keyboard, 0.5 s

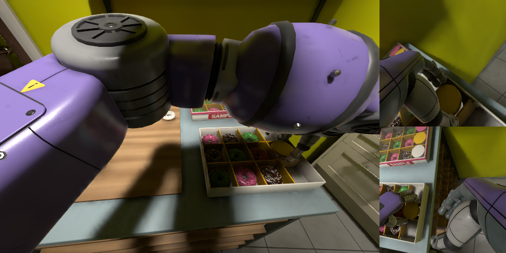R 420 140 219, -65 61 -46, -2 59 81, 39, tips 15 20 124, 21 74 125, 4 74 125, -12 75 122. L 267 268 229, 1 100 0, -30 0 -95, 61, tips 15 -9 125, 23 -85 125, 7 -85 126, -10 -40 64. Base. Camera 321, 0 65 76, 100 0 0

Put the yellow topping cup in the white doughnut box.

L> r4
